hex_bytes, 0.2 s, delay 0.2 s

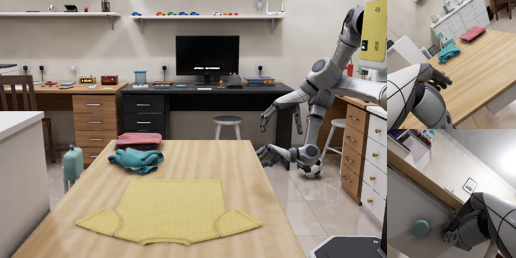R 268 531 1535, -78 62 1, -62 -78 0, 0, tips 18 45 134, 25 53 135, 6 51 134, -11 55 132. L 300 305 1258, -6 100 8, 99 7 -9, 104, tips 9 10 133, 25 -112 135, 7 -113 135, -11 -113 131. Base. Camera 1222, 0 24 97, 100 0 0

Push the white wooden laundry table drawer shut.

7F380D80E7FD7EC809FFC8008008008008008008008008008008008008038047FD800800800000800800800800800800800800800800800800800800800
